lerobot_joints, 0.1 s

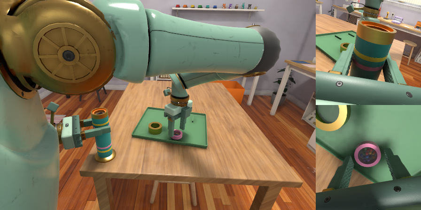R joints 14 88 -33 98 -117 73 -35, 361 -534 787, 0 0 -100, 43 -91 0, 58. L joints 78 -6 -123 87 93 42 137, 337 -265 876, 9 -100 0, -100 -9 0, 48. Torso joints 282. Camera -165 -269 1192, 84 -29 -45, -32 -95 2
{"right_j1.pos": 14.2, "right_j2.pos": 87.7, "right_j3.pos": -33.2, "right_j4.pos": 98.3, "right_j5.pos": -117.3, "right_j6.pos": 73.1, "right_j7.pos": -34.7, "right_grip.pos": 53, "left_j1.pos": 77.6, "left_j2.pos": -6.0, "left_j3.pos": -123.4, "left_j4.pos": 86.9, "left_j5.pos": 92.9, "left_j6.pos": 41.7, "left_j7.pos": 137.3, "left_grip.pos": 44, "t1.pos": 281.8}

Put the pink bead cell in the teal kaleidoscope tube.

{"right_j1.pos": 14.1, "right_j2.pos": 86.7, "right_j3.pos": -33.4, "right_j4.pos": 97.7, "right_j5.pos": -118.2, "right_j6.pos": 72.9, "right_j7.pos": -34.6, "right_grip.pos": 50, "left_j1.pos": 77.7, "left_j2.pos": -5.9, "left_j3.pos": -123.4, "left_j4.pos": 86.9, "left_j5.pos": 92.9, "left_j6.pos": 41.8, "left_j7.pos": 137.3, "left_grip.pos": 39, "t1.pos": 281.9}
